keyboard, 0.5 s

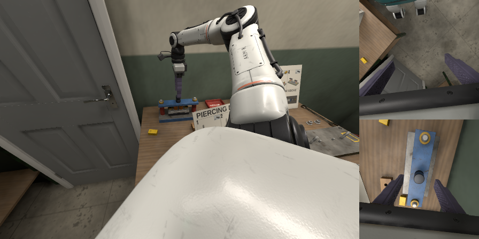R -9 335 645, 0 100 0, -14 0 99, 78. L -295 24 -11, 0 100 0, -47 0 -88, 128. Base. Head -62 40. Camera 514, 0 65 76, 100 0 0

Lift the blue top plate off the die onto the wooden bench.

R> f61 s1
